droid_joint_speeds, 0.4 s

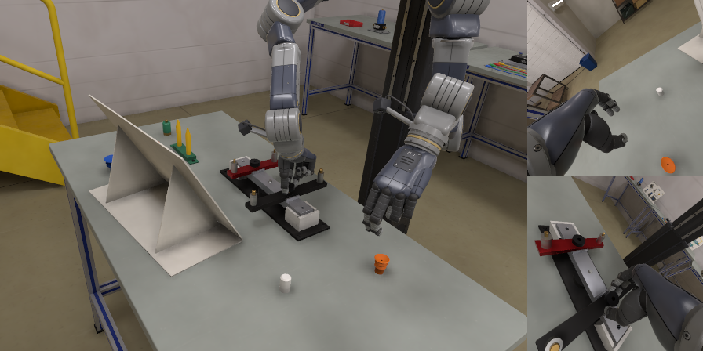R joints -32 70 -122 23 -54 95 19, 379 74 84, 0 0 -100, -85 -53 0, 25, tips 15 23 124, 24 63 125, 7 64 126, -10 40 66, -21 39 60. L joints 70 12 -36 109 18 -83 -15, 421 399 195, 0 0 -100, -97 -24 0, 44, tips 15 -17 124, 23 -76 126, 6 -76 125, -10 -40 66, -21 -39 59. Torso joints 770. Base. Camera 962 792 635, -50 -71 -50, -83 55 5

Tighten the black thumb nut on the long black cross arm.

[0.89, 0.04, 0.20, 0.88, 0.31, -0.94, 1.69, 0.93, 0.003, 0.038, -0.009, -0.001, -0.017, -0.005, -0.003, -0.017, -0.006, 0.000, -0.001, -0.009, 0.001, 0.000, -0.011, 0.00, 0.00, 0.00, 0.00, 0.00, 0.00, -0.01, 0.54, 0.000, 0.000, 0.000, 0.000, 0.000, 0.000, 0.000, 0.000, 0.000, 0.000, 0.000, 0.000, 0.000, 0.000, 0.000, 0.000, 0.000, 0.000, 0.000]
